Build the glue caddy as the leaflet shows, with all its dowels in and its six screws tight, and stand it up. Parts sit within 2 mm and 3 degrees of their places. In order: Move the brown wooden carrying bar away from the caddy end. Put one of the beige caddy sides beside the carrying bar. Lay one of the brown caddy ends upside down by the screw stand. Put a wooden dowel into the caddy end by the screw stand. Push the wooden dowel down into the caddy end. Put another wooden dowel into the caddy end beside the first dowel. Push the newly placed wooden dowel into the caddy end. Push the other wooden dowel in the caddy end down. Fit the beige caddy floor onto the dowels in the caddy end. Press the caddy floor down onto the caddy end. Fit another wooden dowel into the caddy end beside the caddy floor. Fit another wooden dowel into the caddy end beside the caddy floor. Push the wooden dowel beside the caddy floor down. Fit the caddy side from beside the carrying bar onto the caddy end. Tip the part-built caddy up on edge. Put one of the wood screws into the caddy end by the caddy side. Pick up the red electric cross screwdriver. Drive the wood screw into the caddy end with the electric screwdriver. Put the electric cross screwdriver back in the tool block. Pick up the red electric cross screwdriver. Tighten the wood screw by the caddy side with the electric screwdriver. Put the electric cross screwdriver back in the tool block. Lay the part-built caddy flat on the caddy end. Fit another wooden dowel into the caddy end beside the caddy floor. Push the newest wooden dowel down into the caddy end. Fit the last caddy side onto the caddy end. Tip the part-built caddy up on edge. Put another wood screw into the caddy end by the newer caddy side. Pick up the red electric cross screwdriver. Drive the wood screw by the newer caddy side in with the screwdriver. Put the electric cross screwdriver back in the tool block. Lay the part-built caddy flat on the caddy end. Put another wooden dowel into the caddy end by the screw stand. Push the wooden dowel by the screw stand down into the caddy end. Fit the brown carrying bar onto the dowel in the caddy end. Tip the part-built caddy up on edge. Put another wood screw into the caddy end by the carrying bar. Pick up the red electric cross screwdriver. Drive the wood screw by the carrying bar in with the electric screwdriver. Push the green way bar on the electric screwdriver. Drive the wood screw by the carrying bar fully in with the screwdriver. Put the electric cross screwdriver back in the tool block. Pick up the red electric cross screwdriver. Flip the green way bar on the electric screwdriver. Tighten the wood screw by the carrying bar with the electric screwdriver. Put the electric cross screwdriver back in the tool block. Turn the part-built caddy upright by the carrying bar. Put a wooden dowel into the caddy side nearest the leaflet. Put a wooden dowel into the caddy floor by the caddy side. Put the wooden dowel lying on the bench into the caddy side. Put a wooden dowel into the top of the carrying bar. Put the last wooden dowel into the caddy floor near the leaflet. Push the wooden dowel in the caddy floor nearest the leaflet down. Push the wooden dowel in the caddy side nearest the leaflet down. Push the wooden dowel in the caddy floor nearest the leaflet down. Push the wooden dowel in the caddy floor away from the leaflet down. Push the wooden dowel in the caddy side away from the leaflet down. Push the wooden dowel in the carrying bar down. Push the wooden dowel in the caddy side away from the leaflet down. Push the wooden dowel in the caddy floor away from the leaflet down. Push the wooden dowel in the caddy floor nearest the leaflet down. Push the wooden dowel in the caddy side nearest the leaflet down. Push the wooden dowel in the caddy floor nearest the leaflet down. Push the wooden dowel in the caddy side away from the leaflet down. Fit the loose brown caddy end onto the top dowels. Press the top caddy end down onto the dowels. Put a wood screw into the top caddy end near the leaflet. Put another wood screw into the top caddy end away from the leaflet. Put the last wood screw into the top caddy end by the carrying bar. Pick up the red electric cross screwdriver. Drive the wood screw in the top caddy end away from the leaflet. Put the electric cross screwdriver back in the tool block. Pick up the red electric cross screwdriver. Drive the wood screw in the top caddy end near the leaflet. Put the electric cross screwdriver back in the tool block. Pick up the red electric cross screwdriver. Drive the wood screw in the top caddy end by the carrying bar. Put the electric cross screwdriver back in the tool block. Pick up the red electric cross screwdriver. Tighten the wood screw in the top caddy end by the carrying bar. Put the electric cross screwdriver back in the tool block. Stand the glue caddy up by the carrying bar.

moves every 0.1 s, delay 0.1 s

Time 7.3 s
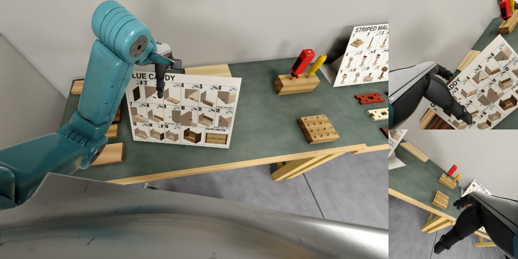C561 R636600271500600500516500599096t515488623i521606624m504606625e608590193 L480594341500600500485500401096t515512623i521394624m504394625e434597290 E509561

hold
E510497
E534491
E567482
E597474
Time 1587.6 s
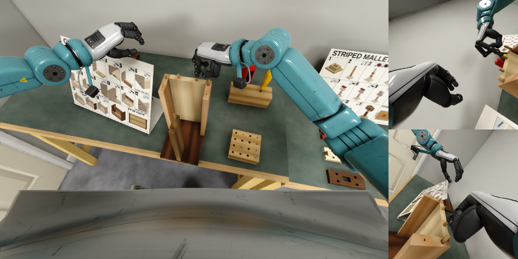C562 R501595347466593514426464557000t521544580i517547624m506544574e586583282 L455579360542565563438572467021t515471624i521435626m504435626e374545272 E500562

hold
hold
R501519499
R501521499
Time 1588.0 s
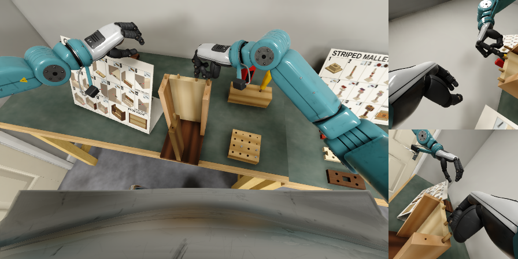C562 R501595347465593514426464556000t521544580i517548625m506544574e586583282 L455579360542565563438572467021t515471624i521435626m504435626e374545272 E500562

R501522498
R502522498
hold
R501521499
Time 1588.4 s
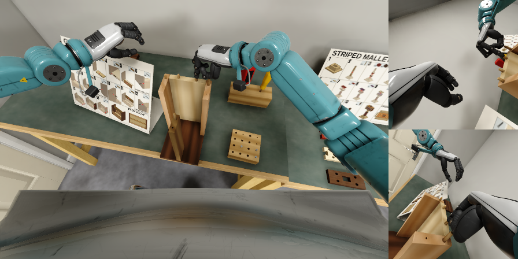C562 R501595347465593515426463556000t521545580i517548625m506544574e586583282 L455579360542565563438572468021t515471624i521435626m504435626e374545272 E500562

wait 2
R501519499
R500516500
R500513500
R500509500
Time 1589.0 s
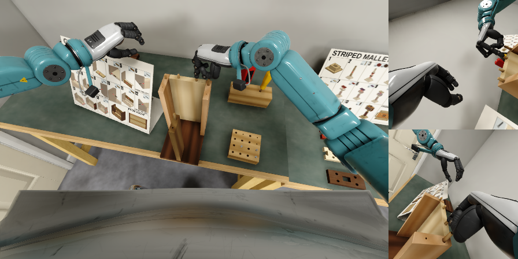C562 R501595347466593514426464557000t521545580i517548625m506544574e586583282 L455579360542565563438572467021t515471624i521435626m504435626e374545272 E500562

R500505501i500498499
R499502502
R499498501
R500495500
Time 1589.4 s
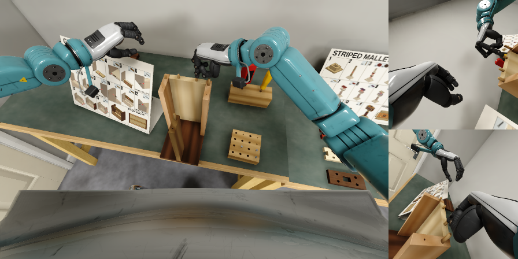C562 R501595347467594512425466557000t521544580i518546624m506544574e585582283 L455579360542565563438571467021t515471624i521435626m504435626e374545272 E500562

R500493500
R501492500
R502491499
R504490498i500502501
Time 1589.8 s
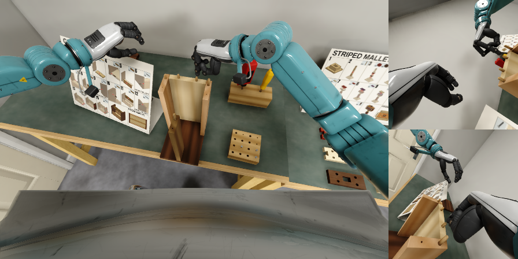C562 R501591347467594512425466557000t521544580i518545624m506544574e586581284 L455579360542565563438572467021t515471624i521435626m504435626e374545272 E500562

R509493496
R513497494
R515500493i500502500
R515500493
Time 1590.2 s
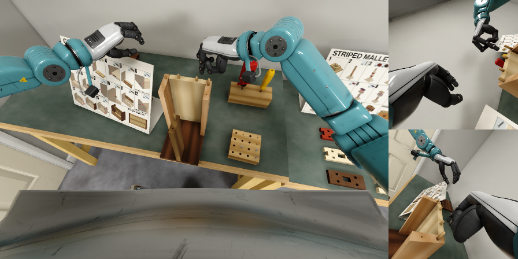C562 R506589344467594513425466557000t521544580i518547624m506544574e590580282 L455579360542565563438572467021t515471624i521435626m504435626e374545272 E500562

R512500495
R509501496
R505501497i499502501
R503501499
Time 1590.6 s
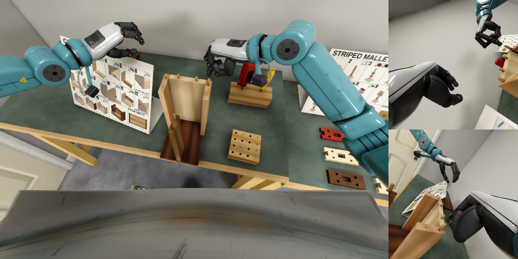C562 R510589342467594513425466557000t521544580i518546624m506544574e594580279 L455579360542565563438572467021t515471624i521435626m504435626e374545272 E500562

hold
hold
hold
R499502498
R499504497
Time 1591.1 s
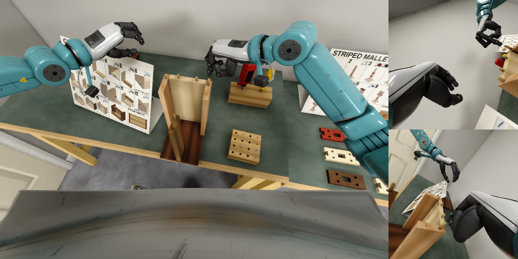C562 R511590342467594512425466557000t521545580i517548625m506544574e594580279 L455579360542565563438571467021t515471624i521435626m504435626e374545272 E500562

R500505498
R500505500
R500506501
R500505500
